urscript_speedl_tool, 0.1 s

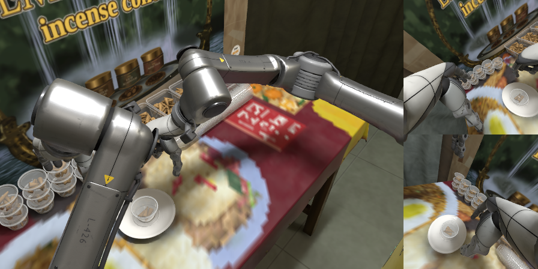R -113 572 518, -5 99 -13, -94 0 34, 49, tips 11 6 134, 16 95 135, 7 47 80, -11 44 71. L -230 456 397, 0 100 0, 74 0 -68, 104, tips 9 10 133, 25 -112 135, 6 -113 135, -11 -113 131. Camera 721, -1 67 74, 100 2 0

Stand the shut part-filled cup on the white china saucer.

halt
